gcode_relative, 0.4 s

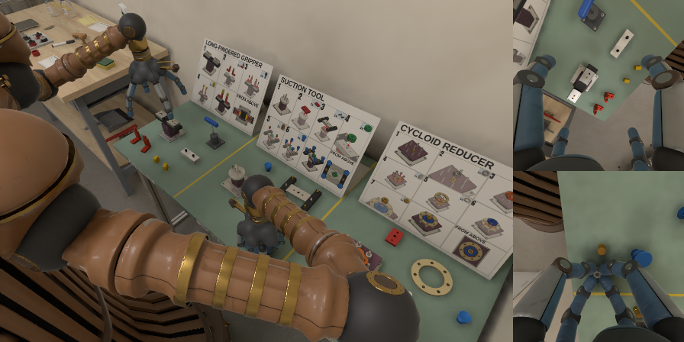R 448 -210 21, 0 0 -100, 83 -56 0, 15, tips 0 -19 177, 16 0 176, 0 15 176, -17 0 176. L 449 447 214, 0 0 -100, 0 -100 0, 195, tips 0 110 179, 110 0 179, 0 -110 179, -110 0 179. Base. Camera 184 -621 900, 37 57 -73, 81 -59 -6

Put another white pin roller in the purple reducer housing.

T1 G91 G1 X0.0 Y0.0 Z0.0 A0.0 B0.0 C0.0 S0.0
T1 M100 (thumb) 0.0 3.4 -1.1
T1 M100 (index) -4.1 0.0 -2.1
T1 M100 (middle) 0.0 -4.3 -1.8
T1 M100 (ring) 4.1 0.0 -2.0
